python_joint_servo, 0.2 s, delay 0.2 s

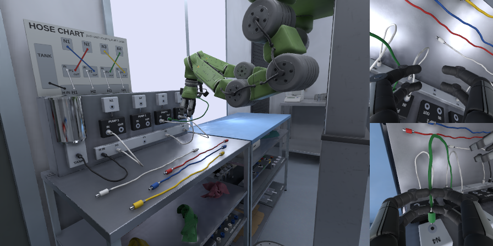R joints -3 21 75 21 134 154 37, 594 -99 1108, 0 30 -95, 1 95 30, 0, tips 18 -9 130, 18 6 130, -18 9 131, -18 -9 131. L joints -15 -26 86 63 55 -146 10, 486 102 1031, 21 0 -98, -46 88 -10, 36, tips 18 26 131, 18 -26 131, -18 -26 130, -18 26 131. Torso joints 757. Base. Camera -96 816 1163, 63 -75 -18, -77 -64 -5
right.servo_j([-0.044, 0.374, 1.309, 0.363, 2.346, 2.680, 0.641])
right.gripper.move(0.000)
right.move_thumb(0.018, -0.009, 0.130)
right.move_index(0.018, 0.006, 0.130)
right.move_middle(-0.018, 0.009, 0.131)
right.move_ring(-0.018, -0.009, 0.131)
left.servo_j([-0.266, -0.458, 1.507, 1.104, 0.956, -2.540, 0.170])
left.gripper.move(0.036)
left.move_thumb(0.018, 0.026, 0.131)
left.move_index(0.018, -0.026, 0.131)
left.move_middle(-0.018, -0.026, 0.130)
left.move_ring(-0.018, 0.026, 0.131)
torso.move(0.757)
base.move(0.000, 0.000, 0.000)

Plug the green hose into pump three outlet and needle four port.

right.servo_j([-0.046, 0.444, 1.204, 0.382, 2.400, 2.626, 0.683])
right.move_thumb(0.018, -0.004, 0.127)
right.move_index(0.018, -0.001, 0.126)
right.move_middle(-0.018, -0.002, 0.125)
right.move_ring(-0.018, 0.001, 0.125)
left.servo_j([-0.265, -0.471, 1.536, 1.093, 0.969, -2.558, 0.195])
torso.move(0.753)
